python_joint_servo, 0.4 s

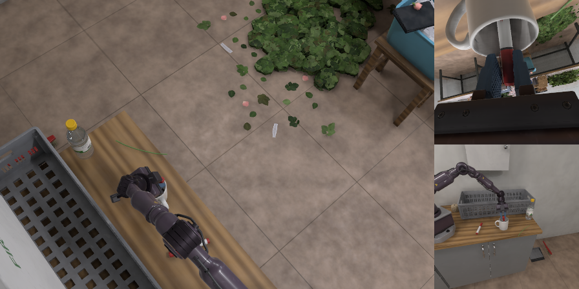R joints -55 55 -8 77 -30 52 124, 394 325 1027, 38 -32 -87, 78 61 12, 19. Camera -75 168 2378, 42 -1 -91, 8 -100 5
arm.servo_j([-0.959, 0.963, -0.144, 1.348, -0.525, 0.906, 2.160])
arm.gripper.move(0.019)

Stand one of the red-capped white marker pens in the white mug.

arm.servo_j([-0.959, 0.967, -0.145, 1.348, -0.524, 0.904, 2.161])
arm.gripper.move(0.034)
